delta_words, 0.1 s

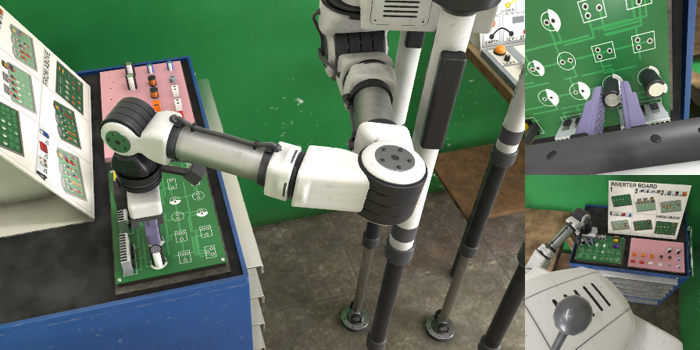R -197 728 619, -1 100 0, 23 0 -97, 21. Base. Camera 1732, -1 70 72, 100 2 0

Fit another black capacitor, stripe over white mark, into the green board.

R down 5 tipaway 0 close 21 B500500500
